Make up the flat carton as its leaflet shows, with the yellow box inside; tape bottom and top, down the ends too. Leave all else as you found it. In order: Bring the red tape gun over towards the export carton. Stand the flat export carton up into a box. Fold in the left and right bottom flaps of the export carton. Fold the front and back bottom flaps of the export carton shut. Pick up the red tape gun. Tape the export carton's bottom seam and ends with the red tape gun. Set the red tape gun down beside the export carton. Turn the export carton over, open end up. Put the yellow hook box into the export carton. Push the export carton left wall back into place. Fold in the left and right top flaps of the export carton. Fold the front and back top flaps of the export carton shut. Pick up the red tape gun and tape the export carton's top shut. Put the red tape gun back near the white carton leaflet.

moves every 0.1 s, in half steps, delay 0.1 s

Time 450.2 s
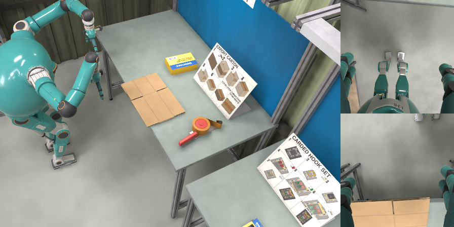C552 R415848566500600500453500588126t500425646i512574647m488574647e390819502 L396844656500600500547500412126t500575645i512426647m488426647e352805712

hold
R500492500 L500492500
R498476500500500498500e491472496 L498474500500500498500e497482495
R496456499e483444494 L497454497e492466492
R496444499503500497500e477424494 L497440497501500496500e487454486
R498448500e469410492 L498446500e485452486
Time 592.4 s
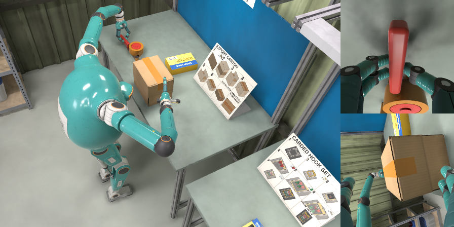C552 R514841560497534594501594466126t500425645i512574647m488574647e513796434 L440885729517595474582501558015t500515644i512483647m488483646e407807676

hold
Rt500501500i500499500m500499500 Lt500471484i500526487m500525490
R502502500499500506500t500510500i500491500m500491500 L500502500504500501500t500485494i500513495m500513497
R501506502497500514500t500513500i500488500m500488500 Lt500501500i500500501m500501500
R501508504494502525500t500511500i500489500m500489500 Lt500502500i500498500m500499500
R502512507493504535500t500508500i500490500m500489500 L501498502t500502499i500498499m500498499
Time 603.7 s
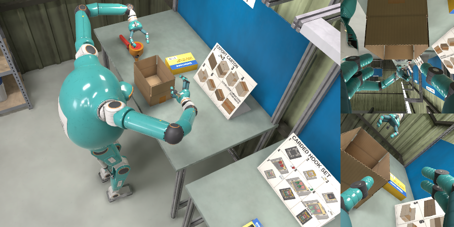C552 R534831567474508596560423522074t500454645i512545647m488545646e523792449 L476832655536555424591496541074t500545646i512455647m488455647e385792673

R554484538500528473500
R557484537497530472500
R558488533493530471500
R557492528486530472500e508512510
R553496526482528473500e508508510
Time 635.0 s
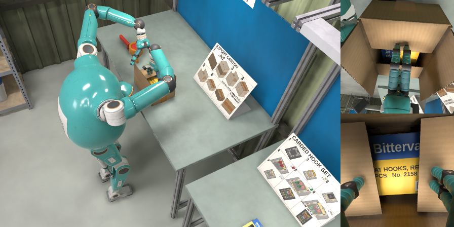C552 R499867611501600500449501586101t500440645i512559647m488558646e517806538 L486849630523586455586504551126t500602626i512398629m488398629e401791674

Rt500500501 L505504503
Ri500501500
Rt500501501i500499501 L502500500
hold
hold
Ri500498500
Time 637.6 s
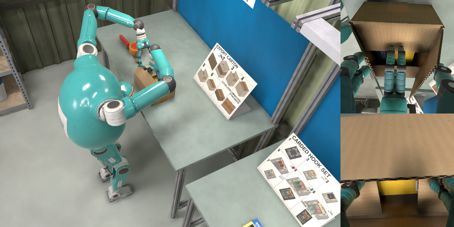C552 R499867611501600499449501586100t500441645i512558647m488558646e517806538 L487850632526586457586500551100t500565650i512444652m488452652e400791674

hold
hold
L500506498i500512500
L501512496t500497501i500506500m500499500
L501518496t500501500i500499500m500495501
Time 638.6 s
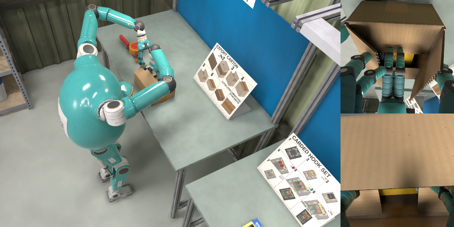C552 R499867610501600499449501586100t500441645i512558646m488558646e517806538 L488852631526586456586500551093t500572647i512450653m488474650e401792674

Rm500500501 Lt500522485i500464485m500466494
R500504500t500501500i500500501 Lt500516487i500479491m500456494
Lt500508493i500494497m500448492
Lt500494504i500503502m500445489
Lt500486509m500486500
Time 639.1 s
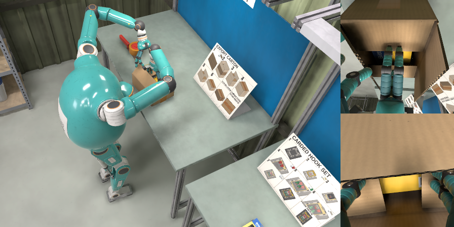C552 R499867611500600499449501586100t500442646i512558647m488559647e517806539 L488852631526586455585501552126t500592633i512412638m488438644e401792674

Rt500499500 Lt500467513i500505503m500513502
Lt500468508i500495496
Rm500498500 Lt500482503m500513500
Rt500498499 Lt500496500m500513500
Lt500510500m500512500
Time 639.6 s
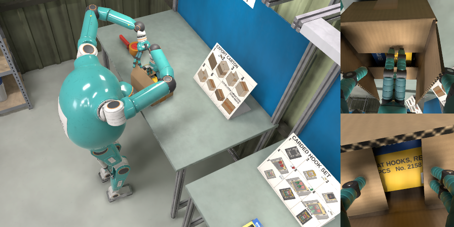C552 R499867611500600500449501586099t500442646i512558647m488558647e517806539 L488853631525586456586501551118t500561645i512403632m488448646e401792674

Rm500501500 Lt500495504i500509506m500508501
Rt500498500i500499500m500501500 Lt500479504i500517510m500513500
Rt500498500 Lt500482503i500512508m500507500
Rt500498500 Lt500484500i500513506m500509499
Rt500498500 Lt500485498i500515507m500509499
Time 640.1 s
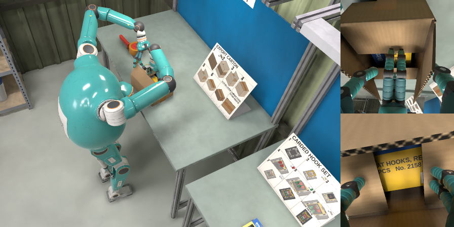C552 R499867611500600500449501586100t500441645i512558647m488558647e517806539 L488853631526586456586500551100t500554649i512410637m488464647e401792674

Lt500484498i500517508m500509499
Lt500483498i500516508m500508499
Lt500482497i500517507m500508498
Lt500482497i500516507m500507498
Lt500483497i500516507m500506499
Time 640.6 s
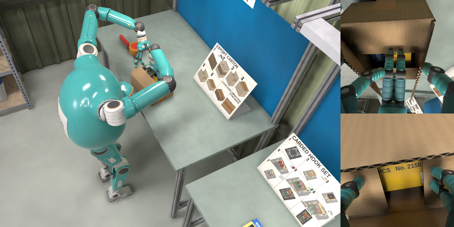C552 R499867611500600500449501586101t500440645i512558647m488558647e517806539 L488853631525586456586500551082t500546647i512419641m488475645e401792674

Lt500484497i500516507m500505499
Rt500498501 Lt500488498i500513506m500503500
Li500513505m500503501
Lt500493499i500511503m500500501
Rt500499500 Lt500497500i500509503m500496502
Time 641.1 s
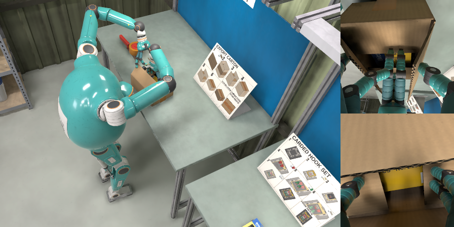C552 R499867611501600500449501586101t500440646i512558647m488558647e517806539 L488853631525586456586501551071t500540646i512423645m488482644e401792674

Lt500498500i500508503
Lt500498500i500506502m500498501
Rt500500499 L500496498t500498500i500502501m500502499
L500490498t500498500i500499500
Rm500500499 L500490498t500499500i500499501m500500499
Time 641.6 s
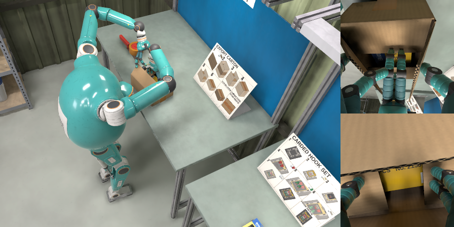C552 R499867611500600500449501586101t500440646i512558647m488558647e517806539 L488852631525586456586501551078t500545646i512421643m488480645e401792674

Lt500499500i500500501m500497500
Lt500501500i500501500m500495500
Rm500500501 Lt500512500i500496496m500479502
Rm500500501 Lt500523498i500487489m500462502
Lt500531495i500478482m500454501
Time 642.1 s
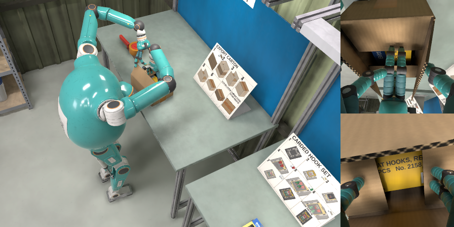C552 R499867611501600500449501586101t500440645i512559646m488558646e517806539 L488851631526586456586500551091t500552646i512415641m488473646e401791674

Lt500523496i500479484m500466499
Rt500501500 Lt500507500i500485488m500482498
Lt500497502i500496496
Rt500501501 Li500504503
Li500505504
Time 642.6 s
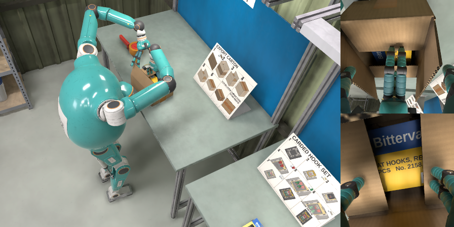C552 R499867611501600500449501586101t500440645i512559646m488559647e517806539 L488851631526586456586500551126t500577644i512397628m488426646e401791674

Li500504503
Li500504503
Ri500498501m500499500 Li500504503
Li500504502m500499499
Rt500501500 Li500504503m500498499
hold
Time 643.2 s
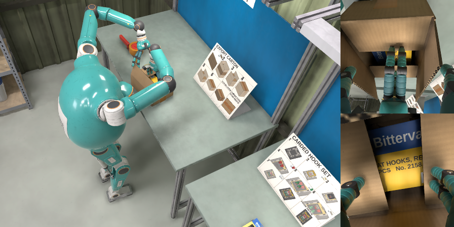C552 R499867611501600499449501586101t500440646i512558647m488558647e517806539 L488851631525586456586501551126t500576644i512402631m488428647e401791674

Ri500498500 Li500502501
Lm500496498
Lm500496498
Lm500495498
Lm500494498
Lm500493497
Li500501500
Rt500502500 Lm500492497
Li500500501
Li500499500
Lm500491496
L500500500500500500500
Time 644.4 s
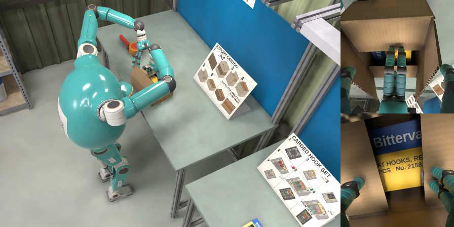C552 R499867611501600499449501586101t500441645i512559647m488558647e517806539 L488851631526586457586500551126t500576645i512400630m488426647e401791674

Li500503502
Li500504502
hold
Li500504502
Ri500497500 Lm500492496
Li500502501m500491495
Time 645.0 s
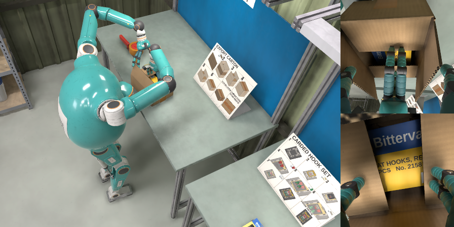C552 R499867611501600499449501586101t500440645i512559646m488558647e517806539 L488851631526586457586500552126t500576644i512403632m488427647e401791674

hold
Lm500490495
Ri500499501 Li500501500m500489495
Rm500501500 Li500500501
Ri500500501 Li500500501m500488495
Rm500501500 Li500501500
Rm500499500 Li500504503
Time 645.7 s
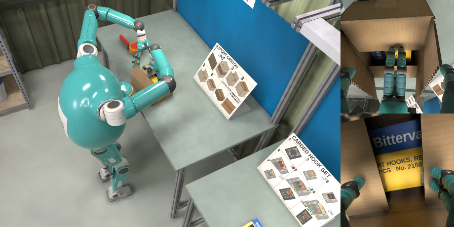C552 R499867611501600499449501586100t500441645i512557647m488559647e517806538 L488851631526586457586500552126t500576645i512399630m488425646e401791674

hold
Ri500501500 Li500504502
hold
Li500504503
Rt500501501 Li500503502m500489495
Ri500502499
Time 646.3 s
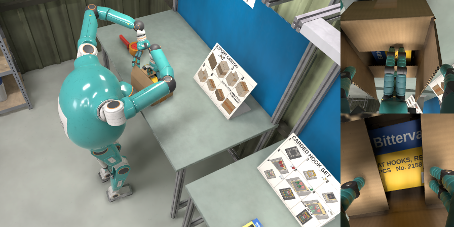C552 R499867611501600499449501586099t500441645i512557647m488558647e517806538 L488851631526586457586500552126t500576644i512401631m488426646e401791674

hold
Lm500489495
Ri500502500
Ri500502500
Rt500501500i500502500m500501500 Li500504503m500488495
hold
Lm500488494
Ri500502500 Li500505503
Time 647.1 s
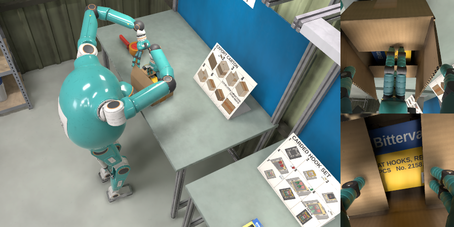C552 R499867611501600499449501586100t500441646i512558646m488558647e517806539 L488851631526586457586500552126t500576644i512401631m488425647e401791674

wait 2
Rt500500499i500502500 Li500505503
Lm500488493
hold
Ri500502500 Lm500487493
Rt500500501
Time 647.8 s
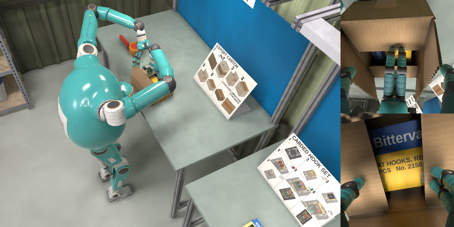C552 R499867611501600499449501586101t500441645i512558647m488559647e517806538 L488851631526586457586500552126t500576645i512403632m488427646e401791674

Li500503502m500486493
Ri500502500
hold
Lm500485493
hold
R500504500 L500492500t500516490i500498499m500469479
R500500500i500501500 L502478500t500524483i500498499m500458467e499486498
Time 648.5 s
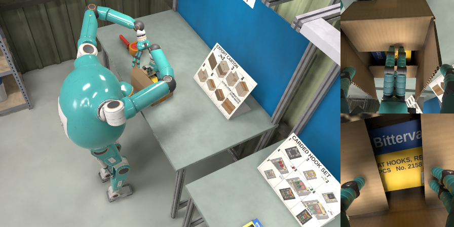C552 R499867611501600499449501586101t500441646i512559647m488559647e517806539 L488851631526587457586500552126t500577644i512402631m488426646e401791674

R500498500e502492499 L502464500t500522483i500499499m500454460
R499496498e500490498 L499456498i500502502m500459458
R495496497500496500500i500499500 L492466500500498500500m500484481
R490500498500492502500t500501500m500499500 L487484501500492500500i500499499m500504504
R486504497500488502500 L485498501500490500500m500509509
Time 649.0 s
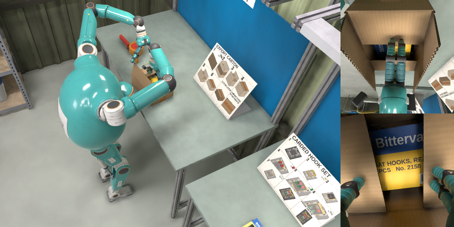C552 R499865610501600499447501585102t500440646i512560647m488559647e517804539 L487843631527587458585500553126t500601626i512398629m488387618e398787673

R484504496500486500500t500502500i500499500 L484502498500490500500m500509509
R487504495500490500500i500499500 L486508499500490500500
R491506496500494502500 L492520500500492498500m500499498
R494508499500496502500i500499500 L496532501503496497500
R496512499 L500540500503498495500m500496496
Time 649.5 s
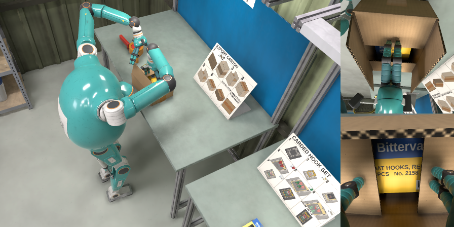C552 R496865610501600499440501580102t500440645i512559646m488558646e517804539 L484844631531586460580499560126t500602626i512399629m488401632e394787673

R496512499t500503500i500499500 L502540500503500495500
R496510499t500503501 L500536500503500495500
L499524498503500497500
R499508498t500503501
L500502500
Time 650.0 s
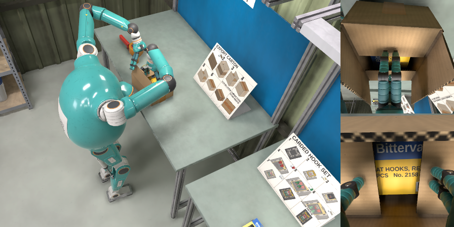C552 R496866610501600499440501580101t500440645i512558646m488558646e517805539 L484854631535586463579494560126t500602626i512399629m488401632e393789673

Rt500503501i500499501
Rt500503501
Lt500492507i500510505m500506502
Rt500503500 Lt500488511i500513509m500510505
Lt500488510i500513508
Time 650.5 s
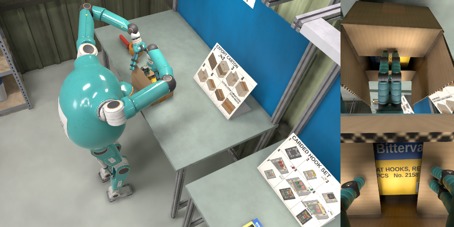C552 R496867610501600499440501580101t500440646i512558647m488558646e517805539 L484854631535586463579494560126t500600627i512402631m488402633e393789673

Rt500503500 Lt500487510i500512508m500506503
Lt500486509i500513508m500510506
Lt500499500i500499499m500514509
Ri500499500 Lt500504497m500513507
Lm500513505
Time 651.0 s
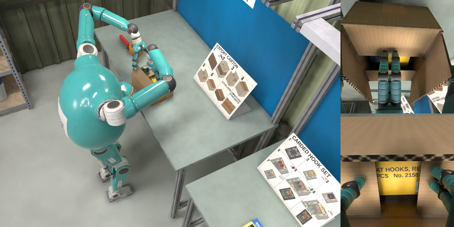C552 R496867610501600499440501580100t500441646i512558647m488558646e517805539 L484854631535586464579493561126t500584641i512417641m488418642e393789673

Lt500492504i500505503m500504501
Lt500478510i500517508m500514505
Lt500479509i500517508m500515505
Rt500501500 L499500498500502500500t500489505i500511505m500515505
Lt500494503i500510505m500514504
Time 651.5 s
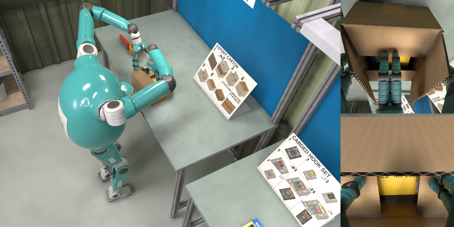C552 R496867610501600499440501580100t500441646i512558647m488558646e517805539 L484854631535586464579493560126t500573645i512424644m488429647e393789673

L499502496500502500500t500494503
Ri500499500 L497502495500504500500t500492504i500509504m500511502
L495502495t500490503i500509503m500511500
Lm500509500
Li500507502
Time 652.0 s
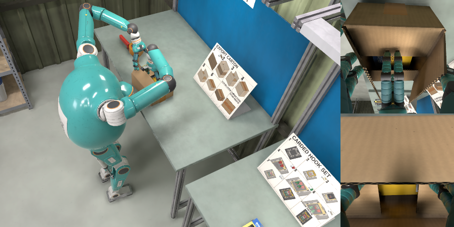C552 R496867610501600499440501580100t500441645i512558647m488558646e517805539 L483854630534586463581493559117t500571647i512432648m488440649e393789673

Lt500490502i500507501
Li500508501m500507500
Rt500501500m500501500 Lt500490502
Lt500489501i500508501m500508500
Li500509501
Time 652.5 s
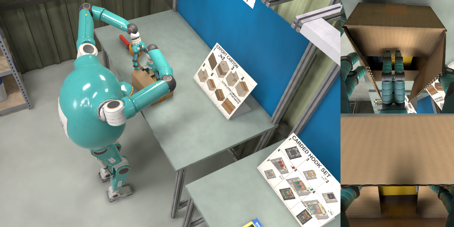C552 R496867610501600499440501580100t500441645i512558646m488558646e517805539 L483854630534586463581493559114t500569647i512434648m488443648e393789673

Rt500500501 Lt500488501i500509501m500508500
Lt500487502i500510501m500508500
Lt500486502i500510501m500508500
Lt500486502i500510501
Lt500486501i500510501m500507500
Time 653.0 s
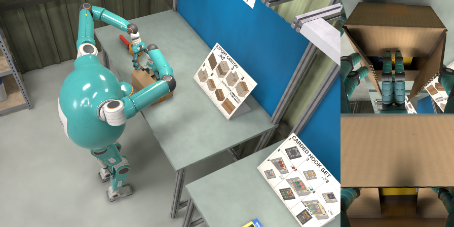C552 R496867610501600499440501580100t500441646i512558646m488558646e517805539 L483854630534586463581494558106t500566646i512438648m488447648e393789673

Lt500490501i500507500m500504500
Lt500495501i500503500m500499500
Rt500500499 Lt500495501m500499500
L498500500
hold
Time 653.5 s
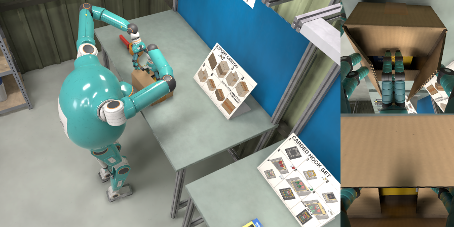C552 R496867610501600499440501580100t500441646i512558646m488558646e517805539 L483854630534586463581494558106t500565646i512438647m488446648e393789673

L497502497
L495502497
Rt500500501i500500501m500501501 L495502497
L495502497
L495502495
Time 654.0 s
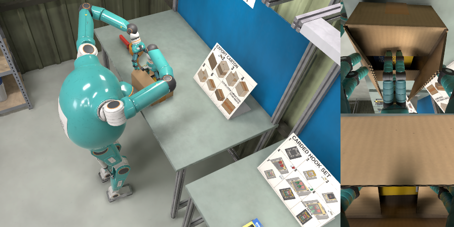C552 R496867610501600499440501580100t500441645i512558647m488558647e517805539 L482854629534586463581494559107t500566645i512438647m488446648e392789673

Rt500499500 L495502495
Ri500501500m500502500 L495502495
Rt500504500i500498500m500498500
Rt500509500i500495500m500495500
Rt500513501i500492501m500491501
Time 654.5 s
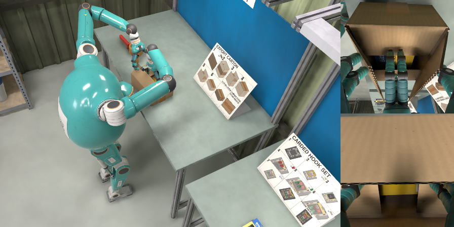C552 R495867610501600499440501580100t500441646i512558647m488559647e517805539 L481854629534586463581494559108t500567645i512438647m488446648e392789673

Rt500509501m500493501
Rt500502500i500497500m500496500
Rt500497500i500500499m500500499
Rt500496500i500502500m500502500
Rt500495500i500503500m500503500
Rt500495500m500503500
Ri500503499m500503499
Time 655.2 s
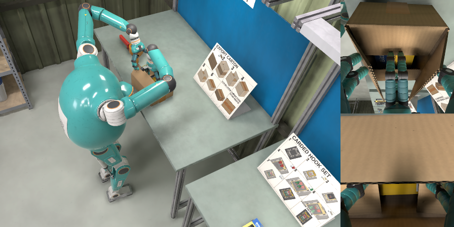C552 R496867610501600499440501580091t500446646i512554647m488554647e517805539 L481854629534586463581494559108t500567645i512438647m488446648e392789673

Rt500496499 Lt500496501i500502500
L500502498500502500500t500499500i500501500m500501500
Ri500503500m500502500 L502502500t500501500i500499500m500498500
L504502501500502502500t500501500i500497500m500497500
Lt500501500i500496500m500496500
L502502500t500502501i500493500m500490500
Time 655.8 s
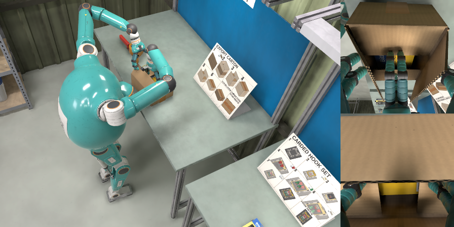C552 R496867610501600499440501580096t500443645i512556647m488557647e517805539 L482854629533586462581494558115t500572644i512436646m488444647e392789673

Lt500502502i500488499m500484499
Lt500501502i500489498m500484498
Lt500499502i500493498m500488498
Lt500497502i500500501m500498500
Lt500496502i500504502m500504501
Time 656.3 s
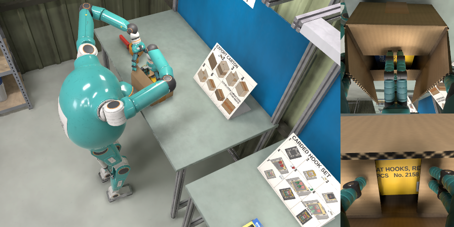C552 R496867610501600499440501580096t500443645i512556647m488557647e517805539 L482854629533586462581494558126t500578644i512421644m488422645e393789673

Lt500497501i500512502m500512501
Lt500498501i500514502m500513501
Lt500499500i500501500m500512500
Li500499500m500504500
Lt500485505i500511503m500506502
